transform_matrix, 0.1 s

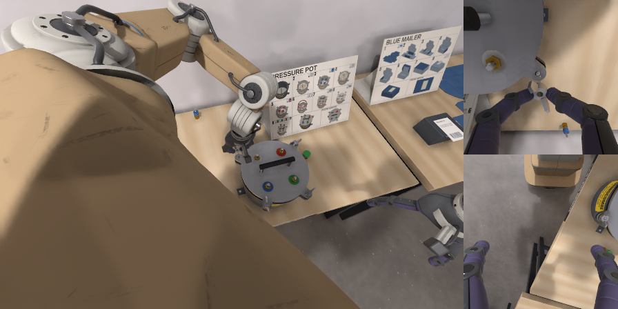R 399 -94 343, 0 0 -100, 0 100 0, 126, tips 0 -74 146, 0 74 147. L 278 344 201, 7 19 -98, -95 31 -1, 14, tips 0 15 146, 0 -16 146. Base. Head 55 60. Camera 55 56 800, 28 41 -87, 82 -57 0
right matrix: -1.000 0.000 -0.002 0.399 0.000 1.000 -0.002 -0.094 0.002 -0.002 -1.000 0.343; gripper: 0.126; thumb: 0.000 -0.074 0.146; index: 0.000 0.074 0.147
left matrix: -0.303 -0.950 0.070 0.278 -0.930 0.311 0.195 0.344 -0.207 -0.006 -0.978 0.201; gripper: 0.014; thumb: 0.000 0.015 0.146; index: 0.000 -0.016 0.146
base: 0.000 0.000 0.000
head: 0.959 1.046

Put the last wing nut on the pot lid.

right matrix: -1.000 0.000 -0.002 0.399 0.000 1.000 -0.001 -0.094 0.002 -0.001 -1.000 0.343
left matrix: -0.307 -0.949 0.072 0.280 -0.929 0.316 0.192 0.338 -0.205 -0.008 -0.979 0.190; gripper: 0.001; thumb: 0.000 0.011 0.145; index: 0.000 -0.009 0.144
